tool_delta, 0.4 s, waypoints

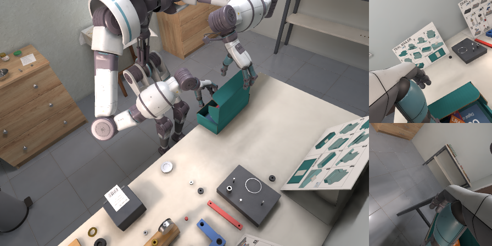R 44 872 867, 27 94 -19, 57 0 82, 93, tips 21 1 153, 30 114 155, 5 115 154. L 158 643 764, -7 99 7, -74 -11 66, 100, tips 21 2 153, 30 -118 155, 6 -118 155. Base. Camera 907, -8 77 63, 99 10 0

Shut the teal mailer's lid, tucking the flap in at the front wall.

R489500503500500500501t500500500i500500500m500500500 L499497500t500500500i500500500m500499500 B500500500
